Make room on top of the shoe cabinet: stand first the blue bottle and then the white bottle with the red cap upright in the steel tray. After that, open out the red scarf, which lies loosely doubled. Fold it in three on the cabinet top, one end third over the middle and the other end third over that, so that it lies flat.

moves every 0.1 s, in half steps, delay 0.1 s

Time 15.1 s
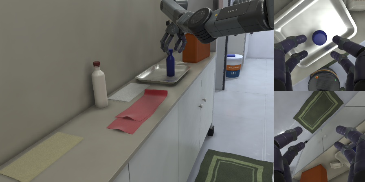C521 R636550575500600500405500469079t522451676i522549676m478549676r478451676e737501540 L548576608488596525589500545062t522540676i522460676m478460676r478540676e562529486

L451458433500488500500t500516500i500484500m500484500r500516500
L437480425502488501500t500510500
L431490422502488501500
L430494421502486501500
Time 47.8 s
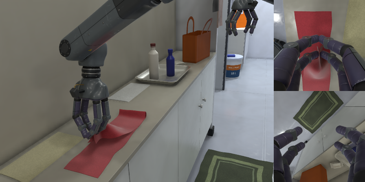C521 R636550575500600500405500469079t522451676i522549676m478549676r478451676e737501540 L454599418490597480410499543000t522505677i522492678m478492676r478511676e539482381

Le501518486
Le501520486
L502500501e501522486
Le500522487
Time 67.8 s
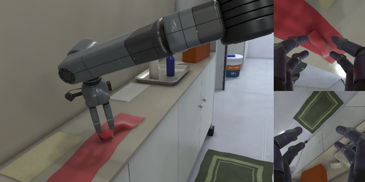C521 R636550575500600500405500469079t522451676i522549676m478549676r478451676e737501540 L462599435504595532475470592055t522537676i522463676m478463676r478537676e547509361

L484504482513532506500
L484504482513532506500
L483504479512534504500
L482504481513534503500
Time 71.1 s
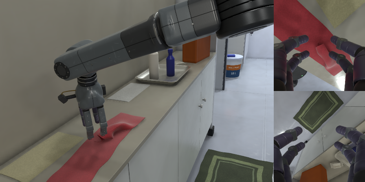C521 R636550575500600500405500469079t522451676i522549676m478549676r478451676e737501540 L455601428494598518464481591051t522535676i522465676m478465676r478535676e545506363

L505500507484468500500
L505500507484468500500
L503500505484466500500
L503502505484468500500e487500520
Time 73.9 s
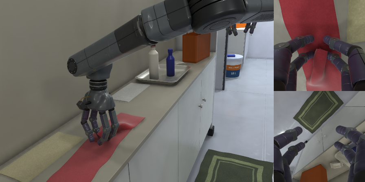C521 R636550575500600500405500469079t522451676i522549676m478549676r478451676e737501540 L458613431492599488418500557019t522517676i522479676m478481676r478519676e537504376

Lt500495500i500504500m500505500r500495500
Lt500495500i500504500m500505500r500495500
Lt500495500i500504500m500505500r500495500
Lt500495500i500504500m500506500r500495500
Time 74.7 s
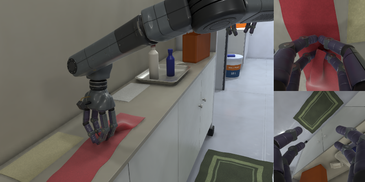C521 R636550575500600500405500469079t522451676i522549676m478549676r478451676e737501540 L458613431492599488418500557000t522505676i522487676m478488678r478512678e537504376

Li500506499
Li500507499
Li500508499
Li500508499r500497499
Lt500496498i500506497m500505498r500496498
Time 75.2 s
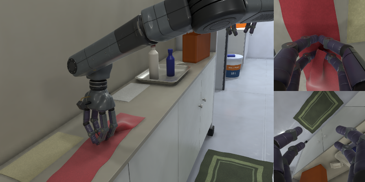C521 R636550575500600500405500469079t522451676i522549676m478549676r478451676e737501540 L458613431492599488418500557000t522505678i522490678m478489677r478512677e537504376

Lt500492496i500511495m500510496r500490496
Lt500487494i500517492m500517493r500484494
Lt500483491i500524488m500523489r500478490
Lr500478490
hold
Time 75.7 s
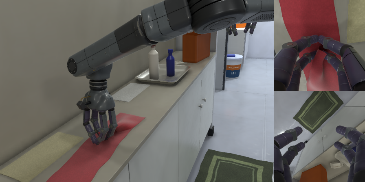C521 R636550575500600500405500469079t522451676i522549676m478549676r478451676e737501540 L458613431492599488418500557000t522504677i522491677m478491676r478511676e537504376

hold
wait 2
L502488501
L502476504
L505464507
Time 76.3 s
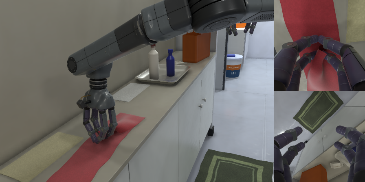C521 R636550575500600500405500469079t522451676i522549676m478549676r478451676e737501540 L458611432492599488418500557000t522504677i522491677m478491676r478510676e537504376

L508458509e510498485
L511454512e508498486
L513456513e505498491
L513466510
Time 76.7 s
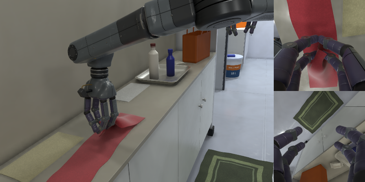C521 R636550575500600500405500469079t522451676i522549676m478549676r478451676e737501540 L460602434492599488418500557000t522504677i522491677m478491676r478510676e539503373

L509478507
L505488504
hold
hold
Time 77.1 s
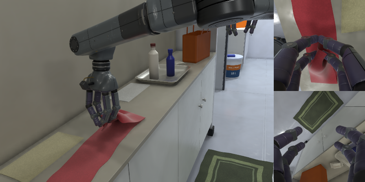C521 R636550575500600500405500469079t522451676i522549676m478549676r478451676e737501540 L462598435492599488418500557000t522504677i522491677m478491676r478510676e539502372

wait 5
L500500500
hold
hold
hold
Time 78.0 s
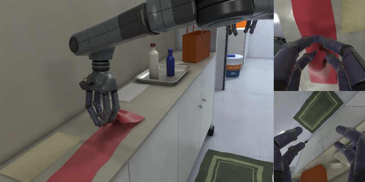C521 R636550575500600500405500469079t522451676i522549676m478549676r478451676e737501540 L462598435492599488418500557000t522504677i522491677m478491676r478510676e539503372

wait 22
L505490509499500502500
L511480519496500502500
L519470531495498503500
L526462544495498503500
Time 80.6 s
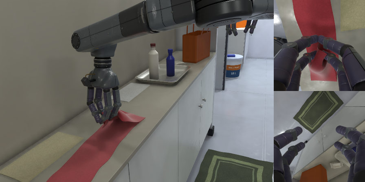C521 R636550575500600500405500469079t522451676i522549676m478549676r478451676e737501540 L463595438491599486418501557000t522504677i522491677m478491676r478510676e539502372

L532458556492496504500
L538458568491496505500r500479490
L545464579491496505500
L548472581489496504500
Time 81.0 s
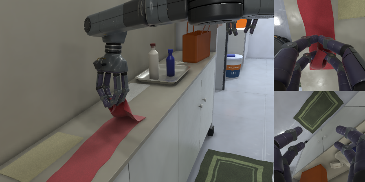C521 R636550575500600500405500469079t522451676i522549676m478549676r478451676e737501540 L471586451488597481416500555000t522504677i522491677m478491676r478510676e537502376

L550482585489496504500
L550490588491496505500
L552496589491496505500
L552500589491496505500
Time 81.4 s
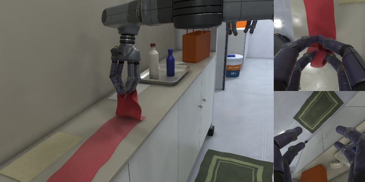C521 R636550575500600500405500469079t522451676i522549676m478549676r478451676e737501540 L481583469485595473415501552000t522504677i522491677m478491676r478510676e532506387

L552502589491496505500
L550504588491496505500
L550510588491496505500
L550516585491496505500
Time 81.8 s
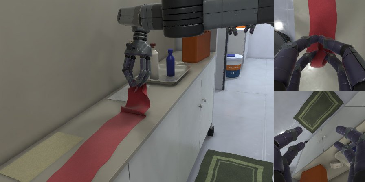C521 R636550575500600500405500469079t522451676i522549676m478549676r478451676e737501540 L492583488482592466413501549000t522504677i522491677m478491676r478510676e527512405

L548524581493496505500e499524591
L544528576493498505500e504518585
L539532569495498503500
L537538563
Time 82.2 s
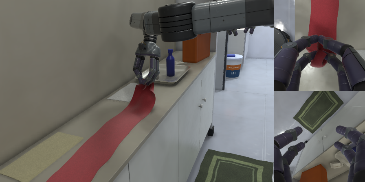C521 R636550575500600500405500469079t522451676i522549676m478549676r478451676e737501540 L503589506480589460412501547000t522504677i522491677m478491676r478510676e527518425

L535544556499500502500
L533546555
L532550553
L530550552500500503500
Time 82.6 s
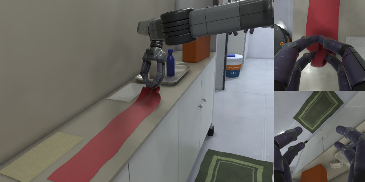C521 R636550575500600500405500469079t522451676i522549676m478549676r478451676e737501540 L510598519480589458411501546000t522504677i522491677m478491676r478510676e530523440

L528548545
L523542539499500502500
L516532528
L512522517
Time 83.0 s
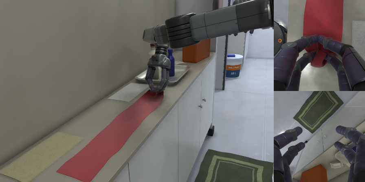C521 R636550575500600500405500469079t522451676i522549676m478549676r478451676e737501540 L516608528479588457411501546000t522504677i522491677m478491676r478510676e535528452

L505510507
hold
hold
hold
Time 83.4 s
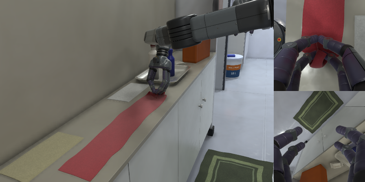C521 R636550575500600500405500469079t522451676i522549676m478549676r478451676e737501540 L517610530479588457411501546000t522504677i522491677m478491676r478510676e537529454

L502500501
hold
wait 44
L500500503
L502500504t500489493i500519490m500517491r500484492
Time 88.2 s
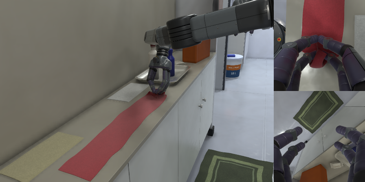C521 R636550575500600500405500469079t522451676i522549676m478549676r478451676e737501540 L517610530479588458411500546000t522504677i522491677m478491676r478510676e537529454

L503500505t500503497i500504495m500503496r500497496
L502500507t500515499i500490498m500490499r500509499
L502500507t500517500i500486500m500487500r500512501
L505500507m500487502r500513502
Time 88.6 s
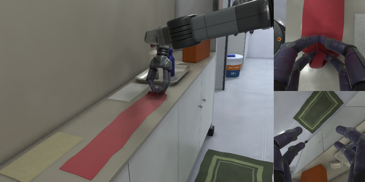C521 R636550575500600500405500469079t522451676i522549676m478549676r478451676e737501540 L517610531479588458411501546000t522507675i522491675m478490675r478511675e538529456

L509500515503500500500m500493501r500510502
L513500526504500498500m500498500r500507501
L517502536505500497500r500505501
L519502543507500498500r500501500
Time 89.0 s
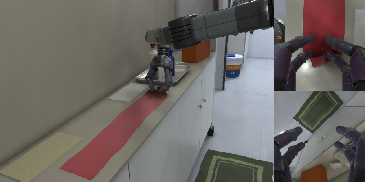C521 R636550575500600500405500469079t522451676i522549676m478549676r478451676e737501540 L519610534479589459411500546026t522523676i522478676m478477676r478525676e539530458

L521502545508500496500r500497499
L521500545508500496500
L521500545508500496500i500501500m500501500
L522500546508500496500t500496499i500506498m500505498r500495498
